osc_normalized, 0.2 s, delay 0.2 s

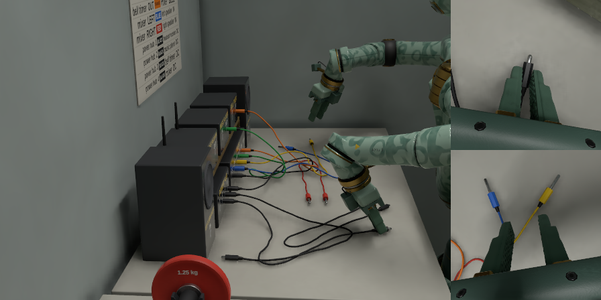R 558 -124 114, 41 -15 -90, -34 -94 0, 30. L 225 432 15, -37 -25 -90, -57 82 0, 11. Base. Camera -57 1758 622, 43 -85 -30, -90 -44 -4

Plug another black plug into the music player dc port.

[0.000, 0.000, 0.000, 0.000, 0.000, 0.000, 0.46, 0.008, 0.000, 0.043, 0.000, 0.000, 0.000, 0.99, 0.000, 0.000, 0.000]
